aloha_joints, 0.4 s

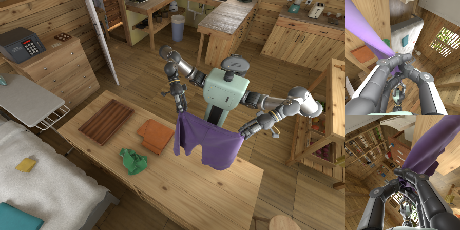R joints 154 45 -114 94 -45 37 -31, 584 -110 623, 52 62 -58, -71 -6 -70, 0, tips 0 -4 143, 23 -9 142, 0 11 150, -23 -7 142. L joints 153 57 -103 98 -66 31 -38, 555 224 623, 62 -53 -58, 71 6 70, 0, tips 0 -1 141, 23 10 141, 0 -14 151, -23 10 141. Torso joints 729. Base. Camera 1094 116 1312, -53 -29 -80, -51 86 2
[2.666, 0.991, -1.793, 1.708, -1.152, 0.549, -0.659, 0.00, 0.000, -0.001, 0.141, 0.023, 0.010, 0.141, 0.000, -0.014, 0.151, -0.023, 0.010, 0.141, 2.682, 0.783, -1.987, 1.648, -0.789, 0.644, -0.536, 0.00, 0.000, -0.004, 0.143, 0.023, -0.009, 0.142, 0.000, 0.011, 0.150, -0.023, -0.007, 0.142, 0.729, 0.000, 0.000, 0.000]

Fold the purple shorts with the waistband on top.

[2.669, 0.996, -1.794, 1.708, -1.156, 0.550, -0.664, 0.00, 0.000, -0.013, 0.133, 0.023, 0.010, 0.142, 0.000, 0.010, 0.140, -0.023, 0.011, 0.140, 2.683, 0.780, -1.985, 1.650, -0.789, 0.642, -0.532, 0.00, 0.000, 0.012, 0.133, 0.023, -0.009, 0.142, 0.000, -0.012, 0.140, -0.023, -0.008, 0.141, 0.729, 0.000, -0.001, 0.000]
